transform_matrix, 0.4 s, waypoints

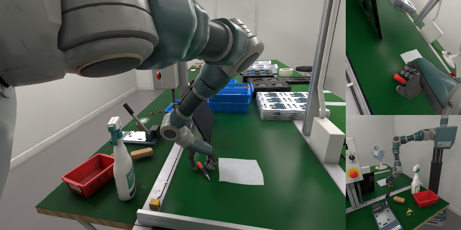R 376 -520 13, -1 0 -100, -24 -97 0, 35, tips 15 22 125, 21 72 125, 4 73 125, -12 73 122, -27 75 109. Camera -157 -122 485, 82 -45 -36, -51 -86 -7
matrix: 0.971 -0.239 -0.007 0.376 -0.239 -0.971 -0.003 -0.520 -0.006 0.005 -1.000 0.013; gripper: 0.035; thumb: 0.015 0.022 0.125; index: 0.021 0.072 0.125; middle: 0.004 0.073 0.125; ring: -0.012 0.073 0.122; little: -0.027 0.075 0.109

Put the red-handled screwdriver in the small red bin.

matrix: 0.971 -0.239 -0.008 0.376 -0.239 -0.971 -0.004 -0.520 -0.007 0.006 -1.000 0.013; gripper: 0.022; thumb: 0.015 0.030 0.124; index: 0.021 0.065 0.125; middle: 0.004 0.065 0.125; ring: -0.012 0.066 0.122; little: -0.028 0.067 0.109
